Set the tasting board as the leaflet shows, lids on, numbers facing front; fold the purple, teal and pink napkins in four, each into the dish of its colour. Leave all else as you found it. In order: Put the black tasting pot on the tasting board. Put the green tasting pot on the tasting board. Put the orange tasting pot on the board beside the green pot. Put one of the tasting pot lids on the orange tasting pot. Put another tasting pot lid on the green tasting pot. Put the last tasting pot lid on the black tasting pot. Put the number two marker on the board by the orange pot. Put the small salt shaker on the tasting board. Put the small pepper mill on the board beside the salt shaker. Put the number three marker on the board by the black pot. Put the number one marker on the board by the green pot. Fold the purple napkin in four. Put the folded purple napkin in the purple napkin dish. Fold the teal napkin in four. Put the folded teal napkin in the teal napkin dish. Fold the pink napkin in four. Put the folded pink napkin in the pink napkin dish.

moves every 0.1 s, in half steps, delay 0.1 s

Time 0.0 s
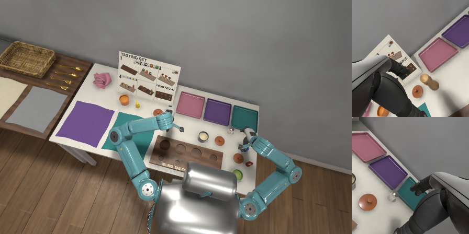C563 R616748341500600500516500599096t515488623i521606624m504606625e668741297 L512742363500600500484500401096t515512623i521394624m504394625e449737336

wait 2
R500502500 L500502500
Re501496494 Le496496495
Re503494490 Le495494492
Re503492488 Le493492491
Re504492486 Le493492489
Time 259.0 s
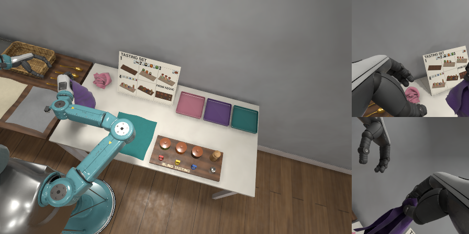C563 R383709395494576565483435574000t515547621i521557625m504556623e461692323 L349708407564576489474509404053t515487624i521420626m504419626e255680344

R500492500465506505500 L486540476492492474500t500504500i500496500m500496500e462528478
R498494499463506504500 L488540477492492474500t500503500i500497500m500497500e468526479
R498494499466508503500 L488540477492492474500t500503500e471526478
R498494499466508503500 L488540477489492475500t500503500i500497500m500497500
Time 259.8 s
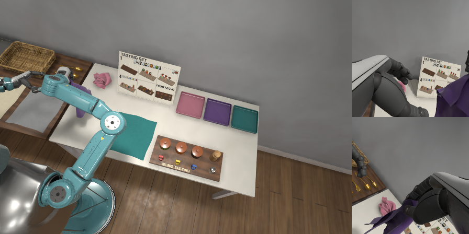C563 R383707393493598519495480598000t515547621i521557625m504556623e452681326 L345724397589545491488504401067t515494624i521412626m504412626e242694336

R498496499473506503500 L492534479493494480500
R500498500480504502500 L493524484495496485500t500501500m500499500
R500498500487504502500 L495514492497496489500
R500498500493502500500 L498508496
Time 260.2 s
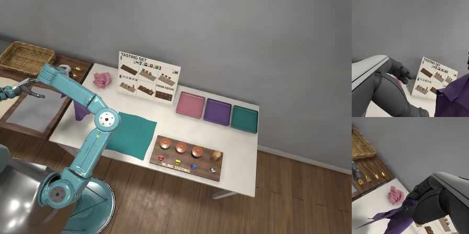C563 R382706392492600502498498600000t515547621i521557625m504556623e447678328 L343730393594533492492501400069t515495624i521411626m504411626e238706331

hold
L498500499
hold
hold
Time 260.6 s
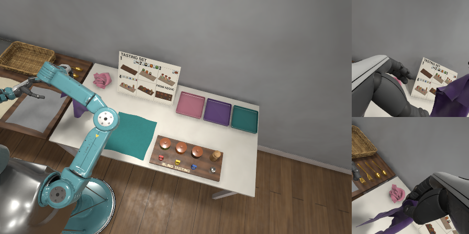C563 R382706392492600500499500600000t515547621i521557625m504556623e446678329 L343730393595531493493500400070t515495624i521411626m504411626e237709330

hold
hold
hold
hold
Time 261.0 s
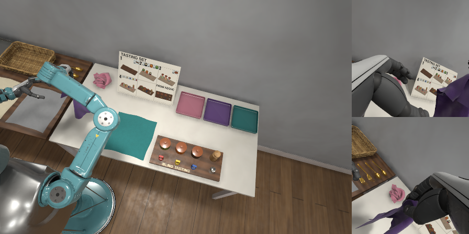C563 R382706392492600500499500600000t515547621i521557625m504556623e446678329 L343730393595531493493500400070t515495624i521411626m504411626e237709330

hold
hold
hold
hold
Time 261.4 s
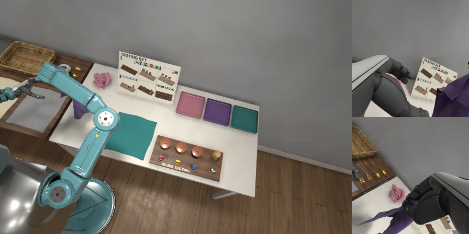C563 R382706392492600500499500600000t515547621i521557625m504556623e446678329 L343730393595531493493500400070t515495624i521411626m504411626e237709330

hold
hold
hold
hold
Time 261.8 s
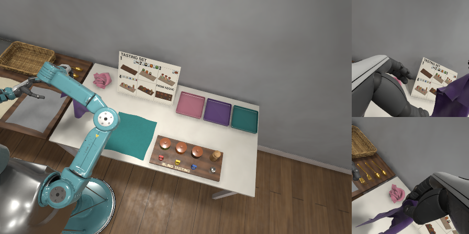C563 R382706392492600500499500600000t515547621i521557625m504556623e446678329 L343730393595531493493500400070t515495624i521411626m504411626e237709330

hold
hold
hold
hold
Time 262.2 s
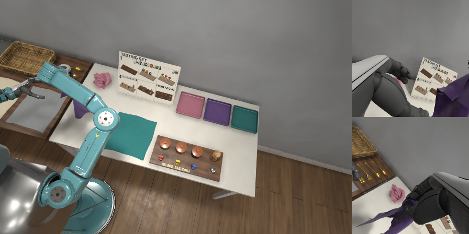C563 R382706392492600500499500600000t515547621i521557625m504556623e446678328 L343730393595531493493500400070t515495624i521411626m504411626e237709330

hold
hold
hold
hold
hold
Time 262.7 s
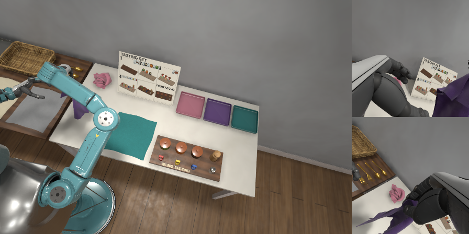C563 R382706392492600500499500600000t515547621i521557625m504556623e446678329 L343730393595531493493500400070t515495624i521411626m504411626e237709330

hold
hold
hold
hold
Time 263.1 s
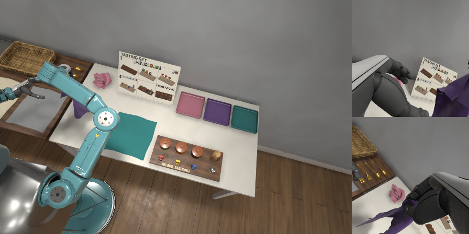C563 R382706392492600500499500600000t515547621i521557625m504556623e446678329 L343730393595531493493500400070t515495624i521411626m504411626e237709330

hold
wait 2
R500500500500502500500 L503500499
R500500500500506500500 L503498499498498499500t500499500i500501500m500502500
R500500500500512500500 L504496498500496500500t501496500m500501500
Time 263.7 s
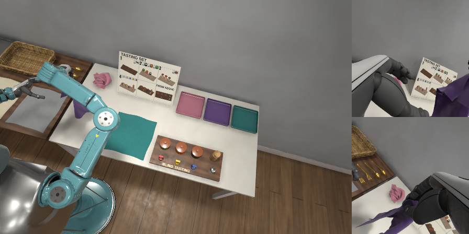C563 R382706392492600500500500600000t515547621i521557625m504556623e446678329 L343730393595531493493500400070t515495624i521411626m504411626e237709330

R500500500500516500500 L505494496499492502500t500498500m500502500
R501500498500522500500 L508492495499490502500t500498500
R501500498500526500500 L509488496501490503500t500492500i500505500m500504500
R500500500500528500500e483484501 L509488496501488503500t500497500i500504500
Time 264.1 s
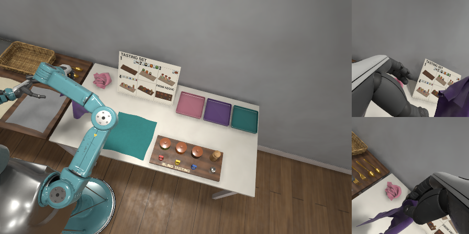C563 R383706392491600501513500599000t515547621i521557625m504556623e445677329 L345729392595532499499500400066t515493624i521412626m504413626e238713329

R500500500500528500500m500495498 L509488496499488502500t500496500i500504500m500505500
R498500499500528500500 L510488494499488502500i500500499m500501500
R500500500500528500500 L508488495501488503500t500494500i500504500m500502500
R500500500500528500500 L509488496501488503500t500499500i500501500m500503500
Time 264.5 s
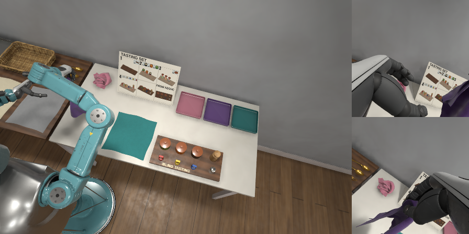C563 R383706392492600503533500594000t515547621i521557625m504556624e441674330 L346726392594534507507499400057t515488624i521416625m504417626e239716330

R500500500500528500500 L509488496499488502500t500496500i500505500m500505500
R498500499501528498500 L510488494499488502500t500499500i500502500m500501500
R498500499501530498500 L509490493501488503500t500492499i500506499m500502499
R498500499500530500500 L509488496501488503500t500499500i500502500m500503500
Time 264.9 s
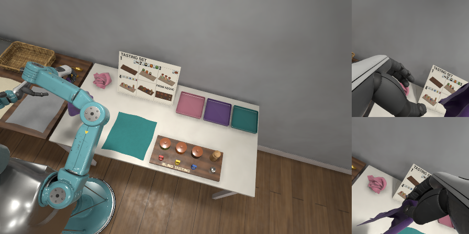C563 R382706392493600505552499585000t515547621i521557625m504556624e436673331 L348724391592535515516499401050t515485624i521420625m504420626e241718332

R500500500498528499500e473490503 L509488496499488502500t500496500i500505500m500505500
R500500500498526499500e473480498 L510488494499490502500i500504500m500505500
R500500500500526500500e473474495 L509488496501490503500i500502500m500501500
R500500500500524500500 L508490495502490501500t501489498i500506499m500503499
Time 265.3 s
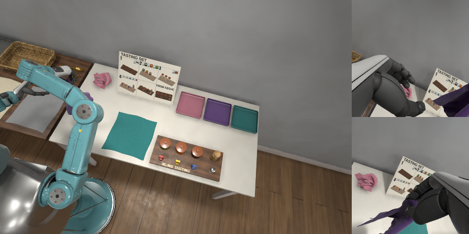C563 R383706392494600506568500573000t515547621i521557625m504556624e430671331 L350721390590537522524499403040t515480624i521425625m504425625e244720335

R500500500500520500500e478486498 L506492497500490500500t500498500i500503500m500504500
R500500500500514500500 L504494498t500496500m500503500
R500498500500508500500 L504496498499496502500t499503501i500499501
R500500500500504500500 Lt500498500i500501500
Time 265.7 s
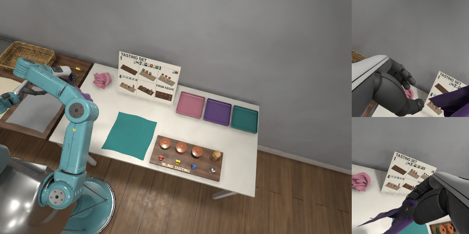C563 R383706392495600507577500563000t515547621i521557625m504556624e425667331 L351720390589537528530500405033t515476624i521429625m504428625e247720337

R500500500 L502500501500500500500t500502500i500501500
Li500501500m500501500
hold
hold
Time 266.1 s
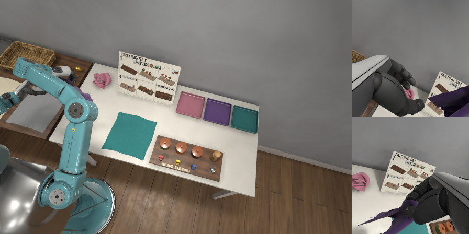C563 R382706392495600507578500562000t515547621i521557625m504556624e425667331 L351720390588537528530500405034t515477624i521429625m504429625e248720338

R500500500
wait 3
L506500501
L517500503
L531502507
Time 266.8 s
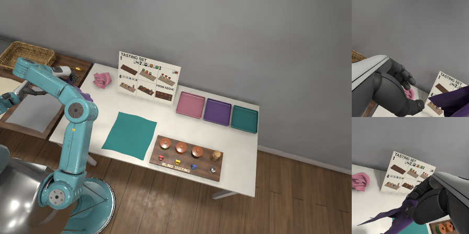C563 R382706392495600507578500563000t515547621i521557625m504556624e425667331 L352720390588537528530500405034t515478624i521429625m504429625e248721338

L541504510
L547506511
L547508511e545510526
L544512512
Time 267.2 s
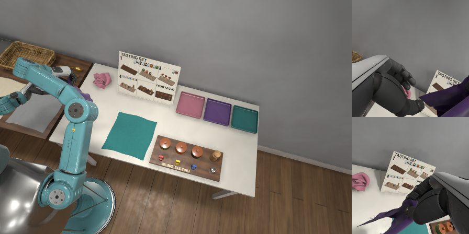C563 R383706392495600507578500563000t515547621i521557625m504556624e425667331 L359720392588537528530500405034t515478624i521429625m504429625e256724343

L541514513
L532514509
L519508507
L508504502
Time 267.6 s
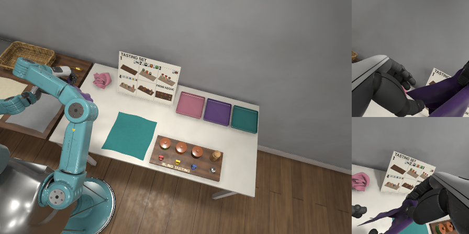C563 R383706392495600507578500563000t515547621i521557625m504556624e425668331 L368723394588537528530500405034t515478624i521429625m504429625e264726347

hold
hold
Lt500498500i500503500m500503500
Lt500495500i500505500m500505500
hold
